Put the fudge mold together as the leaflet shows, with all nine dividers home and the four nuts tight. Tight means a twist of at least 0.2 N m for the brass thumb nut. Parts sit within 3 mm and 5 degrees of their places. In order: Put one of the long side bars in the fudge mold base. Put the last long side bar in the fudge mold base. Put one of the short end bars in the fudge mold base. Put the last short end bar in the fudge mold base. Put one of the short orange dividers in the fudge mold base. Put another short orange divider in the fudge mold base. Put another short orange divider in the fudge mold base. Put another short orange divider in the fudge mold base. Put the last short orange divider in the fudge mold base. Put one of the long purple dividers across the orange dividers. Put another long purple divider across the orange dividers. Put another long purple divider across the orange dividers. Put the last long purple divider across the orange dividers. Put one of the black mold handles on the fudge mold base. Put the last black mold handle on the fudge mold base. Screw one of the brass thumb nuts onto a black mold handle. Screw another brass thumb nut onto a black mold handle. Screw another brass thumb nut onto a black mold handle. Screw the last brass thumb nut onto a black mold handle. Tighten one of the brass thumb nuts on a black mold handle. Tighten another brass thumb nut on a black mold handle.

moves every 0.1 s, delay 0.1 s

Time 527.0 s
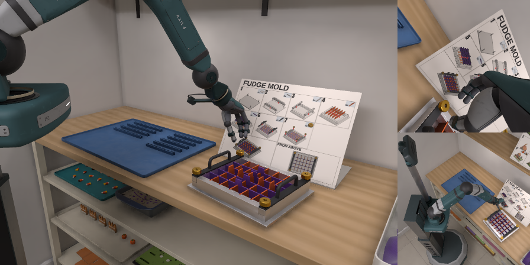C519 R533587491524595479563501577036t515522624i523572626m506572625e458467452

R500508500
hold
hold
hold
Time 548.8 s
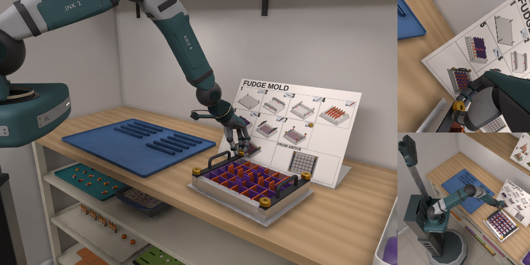C519 R533599491519597482569500573018t515530624i523563625m506563625e462475453

R503499498508515508500
R503499498509515507500
R503499497509516506500
R503500497509516506500
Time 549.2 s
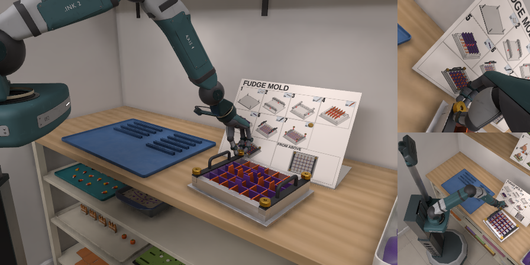C519 R533599492506599491582500557017t512530624i523561625m506563625e462475453

R503500497510516506500t510538482i497482493
R503500496509515505500
R502500496507512504500
R502500496505509502500t513539482
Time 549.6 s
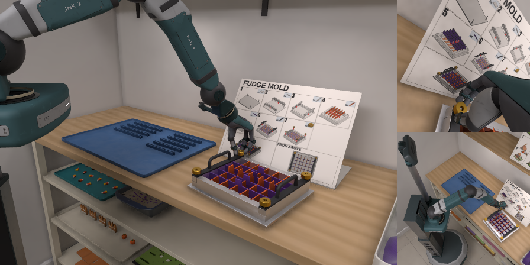C519 R534599492498600504592500539017t510530623i524560625m506563625e463475452

R502500496504507501500
R501500497504506501500
R501500497504506502500
R501500497504506502500t514539481
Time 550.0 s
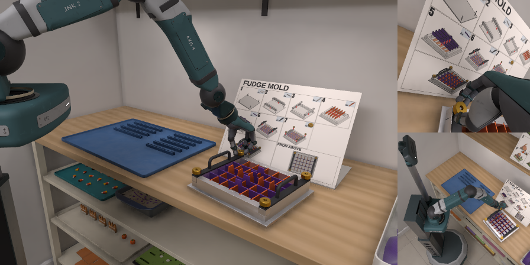C519 R534599491497599510595500531017t510530624i524561625m507563625e463475451

R501500498504506501500
R501500497504506501500
R500500499499499500500
R500500500t515539481i497482492
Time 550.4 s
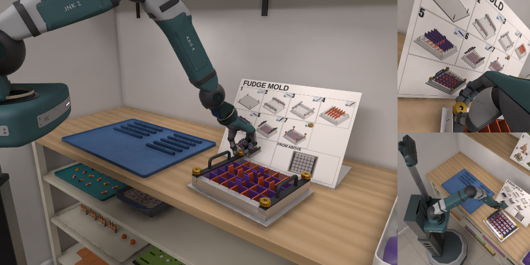C519 R534599491497599515597500524017t510530624i524561625m507563625e463475451

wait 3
Rt510527490i497488495m499487495
R501499499t503507499i499497499m500497499
Rt500498500i500502500m500501500
R500500500499499500500t500497500i500504500m500503500
